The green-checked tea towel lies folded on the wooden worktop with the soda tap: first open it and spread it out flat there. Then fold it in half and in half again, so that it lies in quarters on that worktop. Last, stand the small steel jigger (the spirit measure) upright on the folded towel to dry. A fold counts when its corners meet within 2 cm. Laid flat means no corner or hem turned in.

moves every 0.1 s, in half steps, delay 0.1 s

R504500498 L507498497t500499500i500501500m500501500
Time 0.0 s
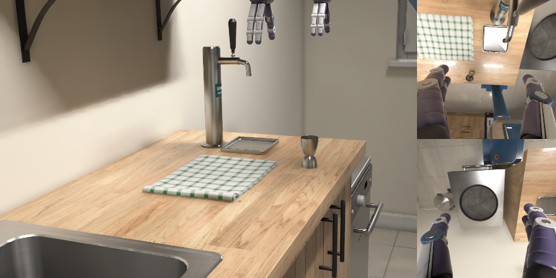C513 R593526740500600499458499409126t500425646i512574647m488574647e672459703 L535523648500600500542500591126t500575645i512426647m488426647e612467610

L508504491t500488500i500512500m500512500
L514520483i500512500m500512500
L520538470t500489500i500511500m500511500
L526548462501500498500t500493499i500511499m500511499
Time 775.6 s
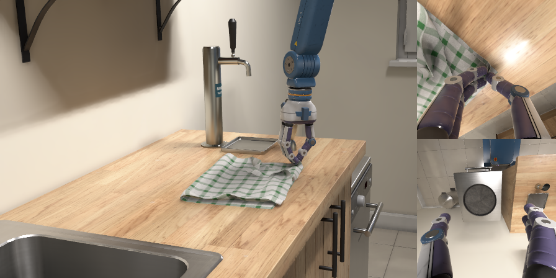C513 R593499740500600499458499409126t500425646i512574647m488574647e672431703 L551597609494600498595506529000t500507646i512494648m488494648e582463585

Lt500484492i500513494m500513494
Lt500476486i500519490m500519490
Lt500474484i500521489m500521489
Lt500475485m500519490
Lt500479487
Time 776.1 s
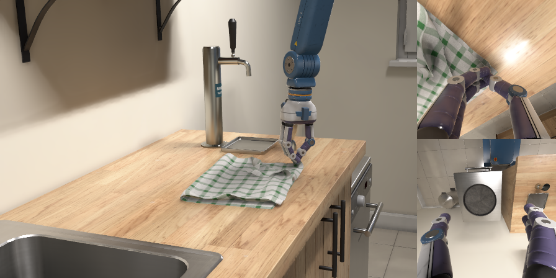C513 R593499740500600499458499409126t500425646i512574647m488574647e672431703 L551597609494600498595506529000t500502644i512500645m488498646e582463585

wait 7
L511496488
L508490488
L506486487
L503484485
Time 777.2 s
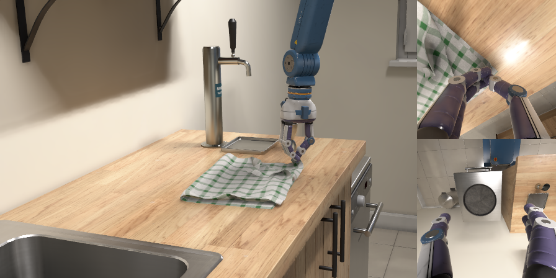C513 R593499740500600499458499409126t500425646i512574647m488574647e672431703 L550596608494600498595506529000t500502644i512501645m488498646e583463585

L498484484501500498500
L494482484501500496500
L490482483501498496500
L487484484501498496500
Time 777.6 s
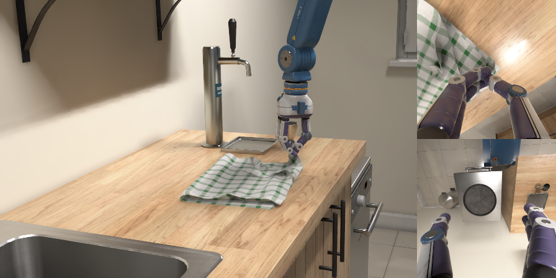C513 R593499740500600499458499409126t500425646i512574647m488574647e672431703 L548592607496600499596504529000t500502644i512501645m488498646e584462581

L491486484501500496500
L495488487501500496500
L499492490499500497500
L504496491
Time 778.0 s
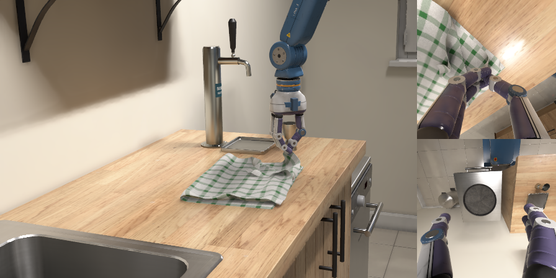C513 R593499740500600499458499409126t500425646i512574647m488574647e672431703 L545590606500600501596500529000t500502644i512501645m488498646e584462578

hold
hold
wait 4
L507496490
L500488486500498500500
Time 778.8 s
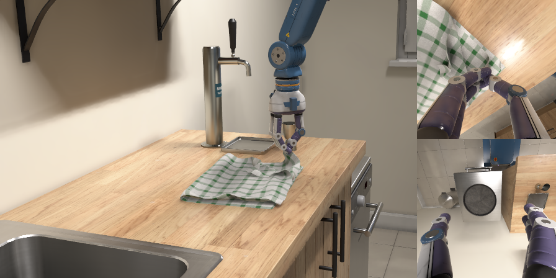C513 R593499740500600499458499409126t500425646i512574647m488574647e672431703 L545590606500600500596500529000t500502644i512501645m488498646e584462578

L492480480500496500500
L481476475498494499500
L473478472497492501500
L467482473499492502500
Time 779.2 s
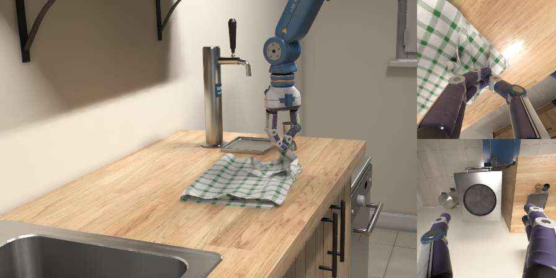C513 R593499740500600499458499409126t500425646i512574647m488574647e672431703 L541586604500600500595500532000t500501644i512501645m488498646e585461575

L463490473499492502500
L460500473498494499500
L460508473498494499500
L464514478499494502500
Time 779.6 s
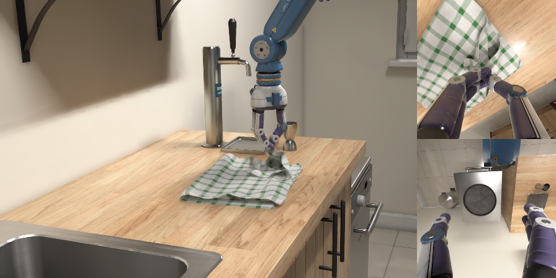C513 R593499740500600499458499409126t500425646i512574647m488574647e672431703 L532586600500600501593499537000t500501644i512501645m488498646e583464573

L468520479499494502500
L478522483
L484522484
L489520488
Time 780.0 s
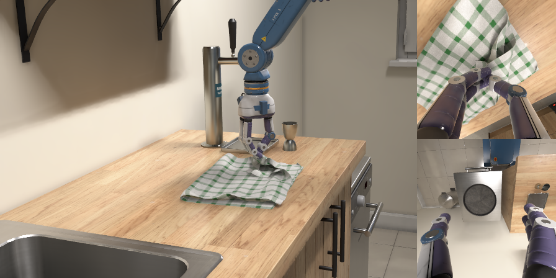C513 R593499740500600499458499409126t500425646i512574647m488574647e672431703 L524590597500600501592500539000t500501644i512501645m488498646e580470575

L493520488
L499514490
L501508491
hold
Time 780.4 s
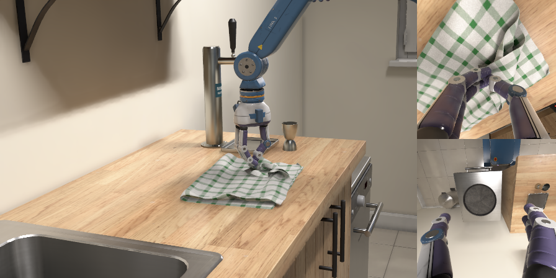C513 R593499740500600499458499409126t500425646i512574647m488574647e672431703 L522595596500600501592500539000t500501644i512501645m488498646e577474577

L507500493
hold
hold
hold
L503496492
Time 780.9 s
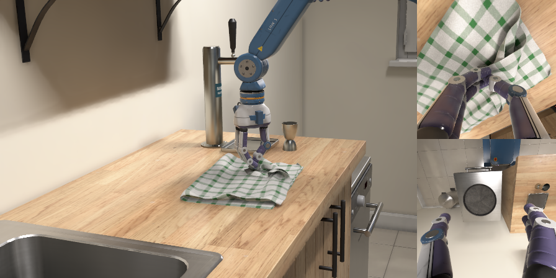C513 R593499740500600499458499409126t500425646i512574647m488574647e672431703 L522595596500600501592500539000t500501644i512501645m488498646e577474577

L499498490
L498498489
L498498489
L497500491
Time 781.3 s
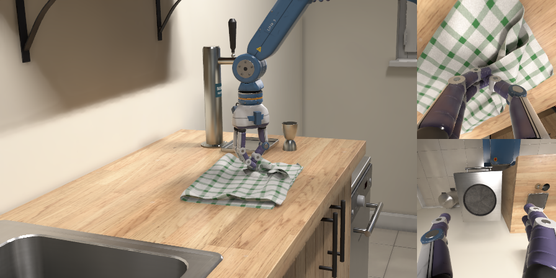C513 R593499740500600499458499409126t500425646i512574647m488574647e672431703 L521595596500600501592500539000t500501644i512501645m488498646e577475577

L499500490
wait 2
L504496493
hold
Li500514492m500516491
Lt500490493i500505496m500507495
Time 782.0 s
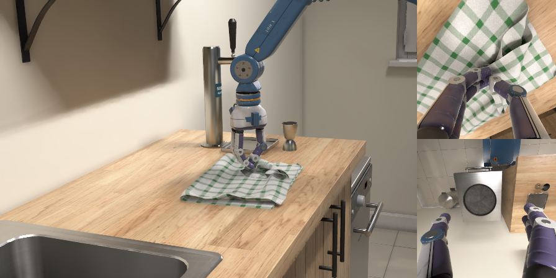C513 R593499740500600499458499409126t500425646i512574647m488574647e672431703 L519596595500600501592500539000t500501644i512500645m488498646e576476577

Lt500510499i500488500m500490499
Lt500523501i500478501m500482500
Lt500524502m500482501
Lt500522502i500482502m500479502
Lt500509501m500488501
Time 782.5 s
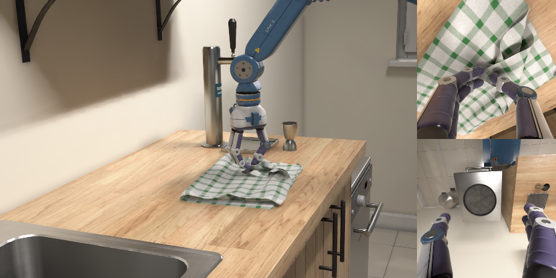C513 R593499740500600499458499409126t500425646i512574647m488574647e672431703 L519596595500600501592500539017t500519645i512484646m488485646e576476577

Lt500503500m500494500
Lt500499500i500498500m500499500
hold
L507494493
L507492493
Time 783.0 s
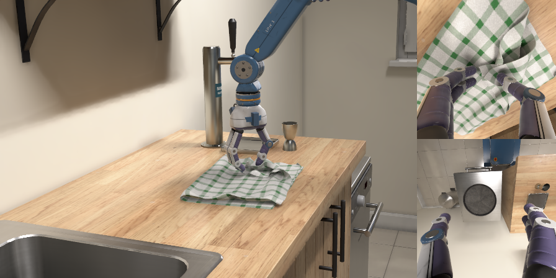C513 R593499740500600499458499409126t500425646i512574647m488574647e672431703 L519596595500600501592500539035t500527645i512475647m488474646e576476577

L506492492
L506490492
L506486492
L507480493
